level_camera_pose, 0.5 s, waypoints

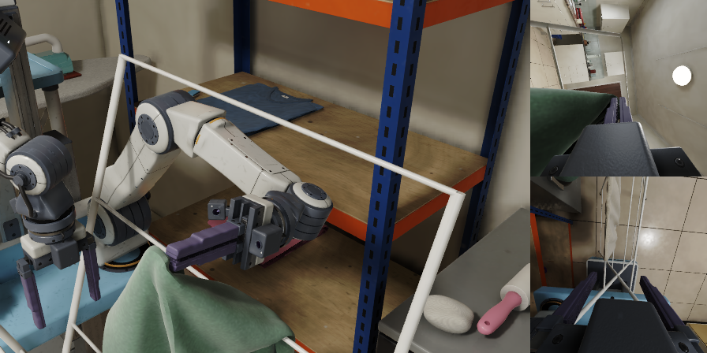R -297 602 678, 0 100 0, -72 0 -69, 80. L -88 371 497, -61 -24 -76, 15 -97 19, 3. Camera 717, 1 48 88, 100 -1 0
R426651420500600500428500431080 L478593374439476424515403519003

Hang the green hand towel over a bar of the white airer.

L479608377438503422499400498005
